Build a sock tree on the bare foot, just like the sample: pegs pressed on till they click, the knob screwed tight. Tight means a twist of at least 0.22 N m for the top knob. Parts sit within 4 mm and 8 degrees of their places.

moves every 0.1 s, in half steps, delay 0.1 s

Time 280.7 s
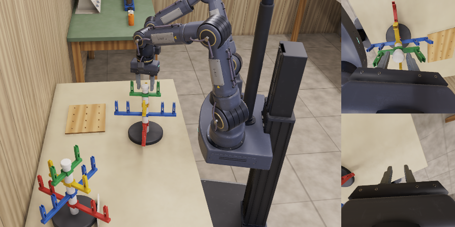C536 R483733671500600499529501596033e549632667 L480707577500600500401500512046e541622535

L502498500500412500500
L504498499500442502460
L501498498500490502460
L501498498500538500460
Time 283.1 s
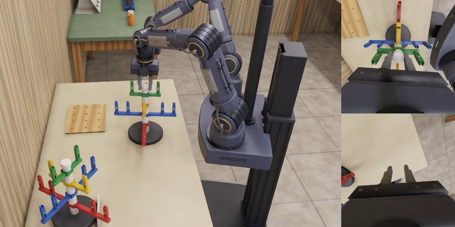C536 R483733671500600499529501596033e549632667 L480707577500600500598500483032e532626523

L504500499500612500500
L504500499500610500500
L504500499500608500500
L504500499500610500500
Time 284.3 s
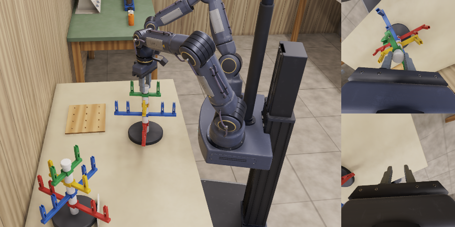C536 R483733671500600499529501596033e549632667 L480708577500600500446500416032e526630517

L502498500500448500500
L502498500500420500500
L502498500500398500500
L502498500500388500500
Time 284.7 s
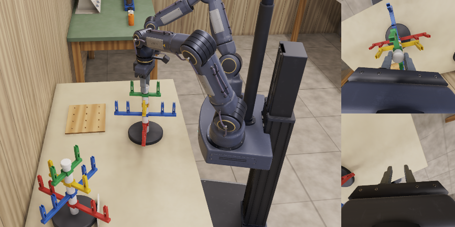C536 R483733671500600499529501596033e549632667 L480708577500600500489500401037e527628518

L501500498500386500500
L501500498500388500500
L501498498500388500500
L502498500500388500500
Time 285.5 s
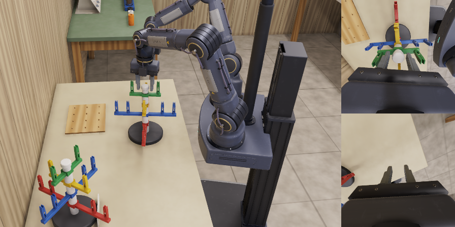C536 R483733671500600499529501596033e549632667 L480708577500600500600500494046e532626523

L501500498500386500500
L504500499500390500500
L504500499500386500500
L503498497500384500500
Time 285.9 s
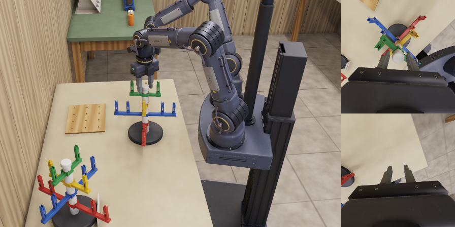C536 R483733671500600499529501596033e549632667 L480708577500600500562500579046e534625527

L501498498500388500500e513494522
L502500500500390500500
L502500501500386500500
L501498498500388500500
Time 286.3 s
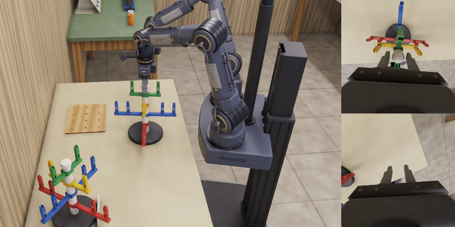C536 R483733671500600499529501596033e549632667 L480708578500600500480500598046e537623531

L501498498500388500500
L502500500500390500500
L502498500500386500500
L502498500500386502500
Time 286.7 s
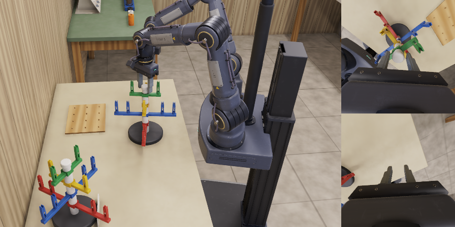C536 R483733671500600499529501596033e549632667 L480708578500600500419500559046e539623533

L502498500500394502500
L503498497500414500500
L503500497500442500460
L501500498500488500460
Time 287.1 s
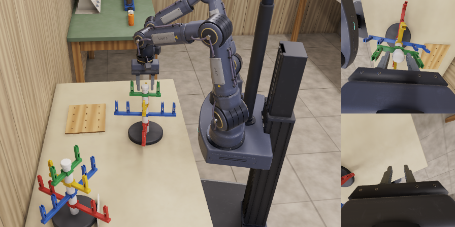C536 R483733671500600499529501596033e549632667 L480707578500600500401500484046e542622537

L501498498500538500460
L501498498500578500463
L504498499500604500500
L502498500500614500500
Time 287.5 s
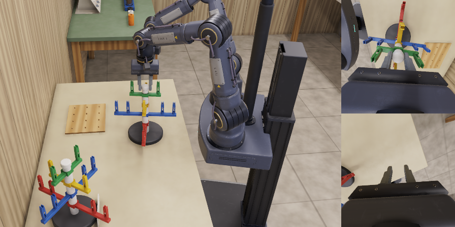C536 R483733671500600499529501596033e549632667 L480708578500600500401500514032e540622535

L502500500500616500500
L502500500500616500500
L502500500500614500500
L502500500500612500500
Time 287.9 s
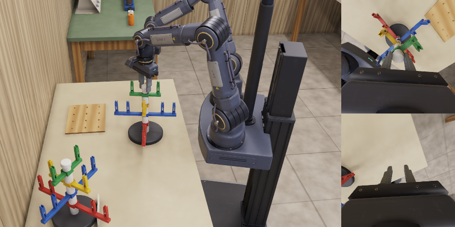C536 R483733671500600499529501596033e549632667 L480708577500600500439500580032e538623531

L502500500500614500500
L502498500500612500500
L502498500500614500500
L502498500500612500500
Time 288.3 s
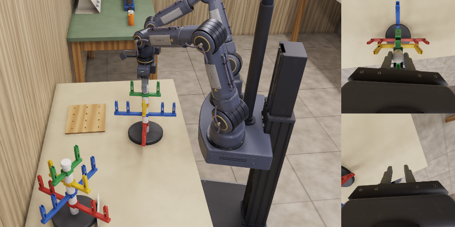C536 R483733671500600499529501596033e549632667 L480708577500600500521500598032e536624528

L502498501500614500500
L502498501500614500500
L502498501500612500500
L502498501500614500500
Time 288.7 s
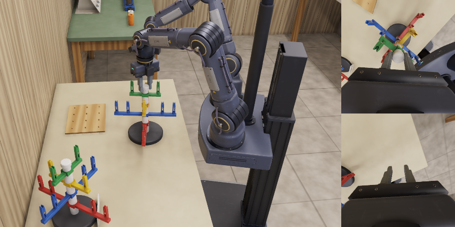C536 R483733671500600499529501596033e549632667 L480708577500600500588500548032e533625525

L502498501500616500500
L502498500500616500500
L504498499500616500500
L504498499500614500500
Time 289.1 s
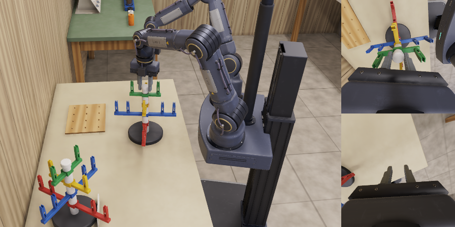C536 R483733671500600499529501596033e549632667 L479708577500600500588500453032e530627521

L504500499500612500500e492506494
L504500499500612500500
L504500499500614500500
L504500499500614500500
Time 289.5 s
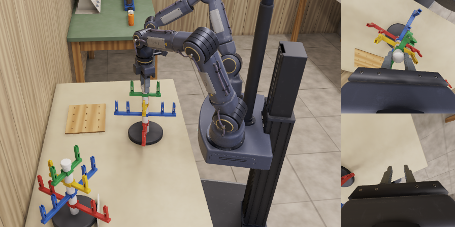C536 R483733671500600499529501596033e549632667 L479708577500600500531500405032e529628520

L504498499500610500500
L504498499500590500500
L504498499500564500500
L504498499500534500500
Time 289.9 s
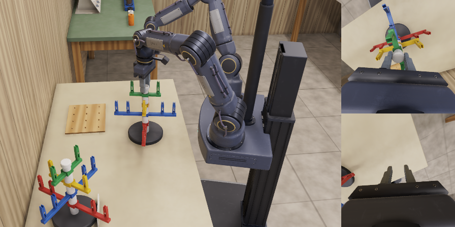C536 R483733671500600499529501596033e549632667 L479708577500600500455500411032e526630517

hold
hold
L504498499500476500515
L504498499500448500514
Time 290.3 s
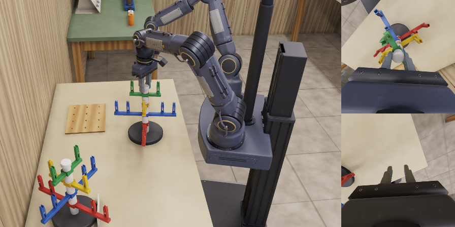C536 R483733671500600499529501596033e549632667 L479708577500600500441500419032e525630516

L504498499500418500500
L504498499500394500500
L501498498500386500500
L501500498500388500500
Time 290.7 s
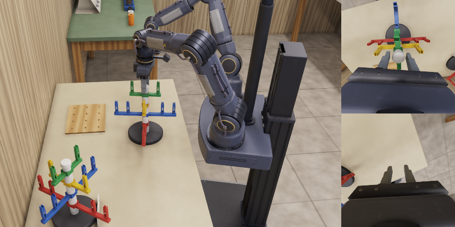C536 R483733671500600499529501596033e549632667 L480708578500600500495500400046e527629518

L501500498500386500500
L502498500500386500500
L502498500500386500500
L502498500500388500500
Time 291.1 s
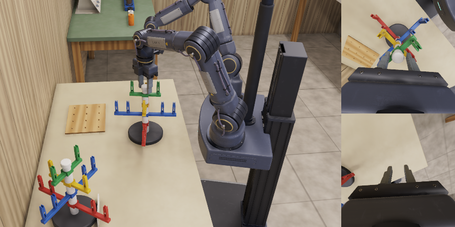C536 R483733671500600499529501596033e549632667 L480708577500600500573500432046e530627521

L501498498500388500500
L501498498500388500500
L502500500500388500500
L502498500500384500500
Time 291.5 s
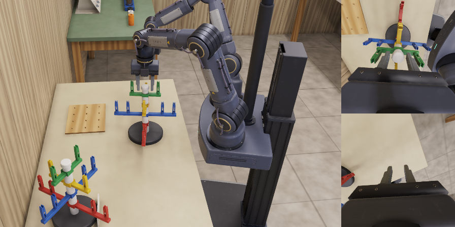C536 R483733671500600499529501596033e549632667 L480708577500600500598500521046e533626524

L502498500500386500500
L502498500500386500500
L501500498500384500500
L501500498500384500500e513494522
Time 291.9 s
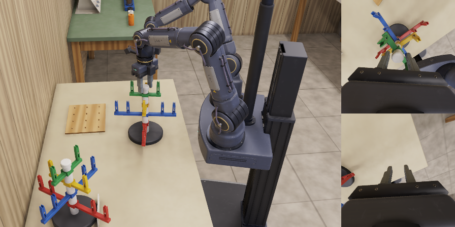C536 R483733671500600499529501596033e549632667 L480708578500600500556500583046e534625526

L502498500500386500500
L502498500500386500500
L501498498500386500500
L503498497500386500500
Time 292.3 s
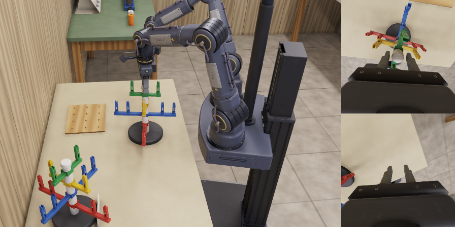C536 R483733671500600499529501596033e549632667 L480708577500600500462500592046e538623531

L501498498500388500500
L502500500500384500500
L502500500500388500500
L501498498500390500500
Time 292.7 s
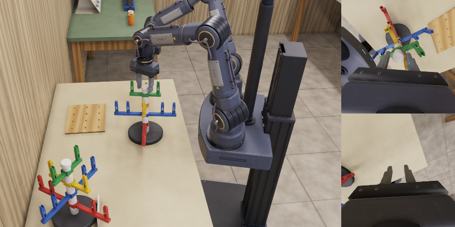C536 R483733671500600499529501596033e549632667 L480708577500600500409500542046e540623534

L501498498500410500500
L502500500499438502460
L502500500500488502460
L503500497500536500460
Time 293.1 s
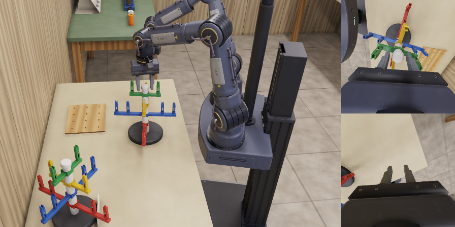C536 R483733671500600499529501596033e549632667 L480708578500600500403500475046e542622537

L501500496500574500461
L503502497500596500500
L503502497500606500500
L503502497500608500500
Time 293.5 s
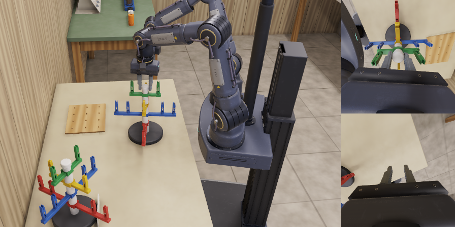C536 R483733671500600499529501596033e549632667 L480708578500600500406500534032e540623534

L503502497500606500500
L501502498500608500500
L501502498500606500500
L501502498500606500500
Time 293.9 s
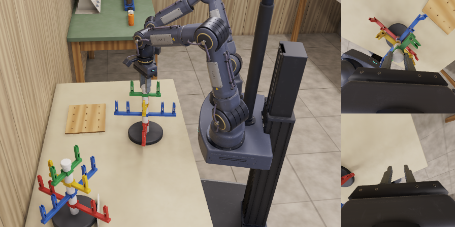C536 R483733671500600499529501596033e549632667 L480708577500600500451500587032e538623531

L501502498500608500500
L501502498500608500500
L501502498500606500500
L501502498500608500500
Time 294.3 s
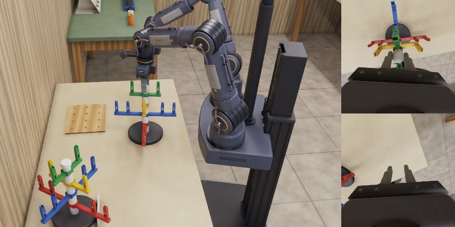C536 R483733671500600499529501596033e549632667 L480708577500600500530500595032e535624527

L502502500500610500500
L502502500500606500500
L502502500500608500500
L502502500500608500500
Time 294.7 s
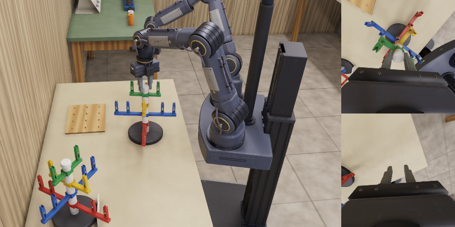C536 R483733671500600499529501596033e549632667 L480708577500600500590500544032e533625525

L502502500500608500500
L502502500500606500500
L502502501500608500500
L502502501500606500500
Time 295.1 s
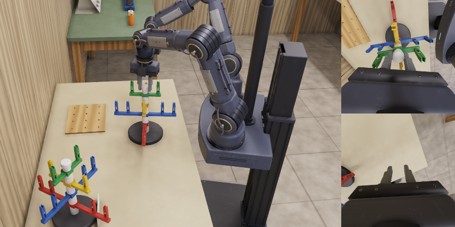C536 R483733671500600499529501596033e549632667 L479708577500600500594500465032e530627522

L504502501500586500500e495502495
L504502501500562500500
L504502501502534500500
hold
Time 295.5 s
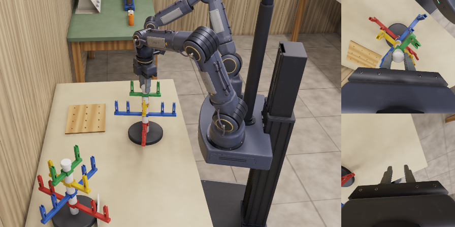C536 R482733671500600499529501596033e549632667 L479708577500600500553500415032e529627520

hold
L504502499500522500500
L504502499500544500500
L504502499500550500500
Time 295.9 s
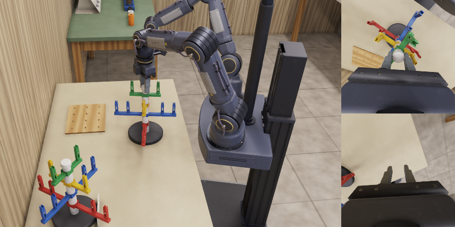C536 R483733671500600499529501596033e549632667 L479708577500600500543500410032e529628520

L504502501500552500500
L504502499500554500500
L504502499500548500500
L504502499500530500500
